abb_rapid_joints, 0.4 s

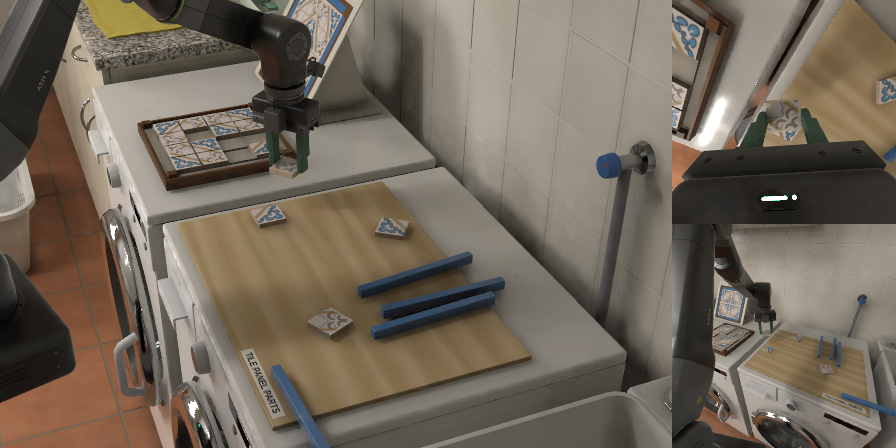R joints -8 49 71 0 60 -15, 646 15 91, 0 0 -100, 39 -92 1, 48. Torso joints 490. Base. Camera -176 -1273 928, 49 69 -54, 81 -59 -1
MoveAbsJ [-8.0,49.2,70.8,-0.3,59.7,-14.6], vmax, fine, tool0;
g_MoveTo 47.9;
Set_torso [490.0];
Set_base [0.0,0.0,0.0];

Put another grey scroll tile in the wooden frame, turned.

MoveAbsJ [-17.2,51.0,67.7,0.0,61.1,11.4], vmax, fine, tool0;
g_MoveTo 38.0;
